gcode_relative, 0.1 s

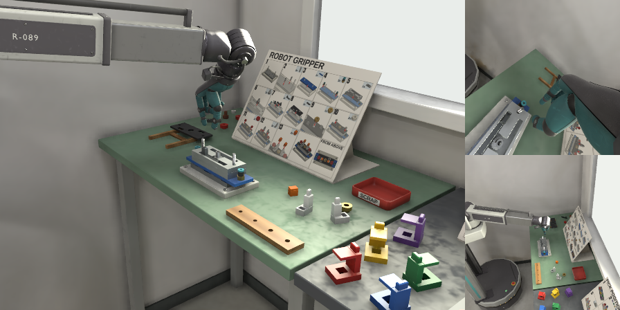R 615 -249 131, -2 -5 -100, 27 96 -5, 11, tips 15 27 122, 15 68 123, 6 37 87, -8 31 78, -18 32 70. Base. Camera -332 -993 529, 76 53 -38, 58 -82 0

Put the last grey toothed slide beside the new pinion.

G91 G1 X10.2 Y6.6 Z0.2 A0.1 B0.7 C-2.5 S10.7
